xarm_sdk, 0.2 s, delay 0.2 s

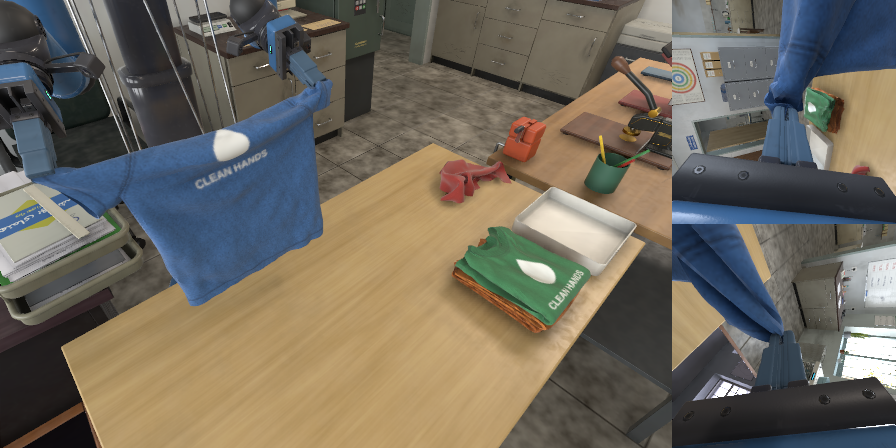R 464 -292 385, 86 -16 -49, 48 -9 87, 3. L 430 140 382, 93 5 -36, -37 16 -92, 3. Base. Camera 998 -245 650, -59 45 -66, 60 80 0
right.set_servo_cartesian([464.0, -292.2, 385.0, 119.4, 0.1, 79.4])
right.set_gripper_position(23)
left.set_servo_cartesian([430.2, 140.4, 382.2, -111.6, 9.5, -90.6])
left.set_gripper_position(23)
base.move(0.0, 0.0, 0.0)

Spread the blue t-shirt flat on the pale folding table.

right.set_servo_cartesian([426.3, -304.8, 375.6, 112.6, 0.1, 67.7])
right.set_gripper_position(33)
left.set_servo_cartesian([392.1, 124.8, 372.1, -101.1, 10.0, -93.9])
left.set_gripper_position(0)
base.move(0.0, -0.1, 0.0)
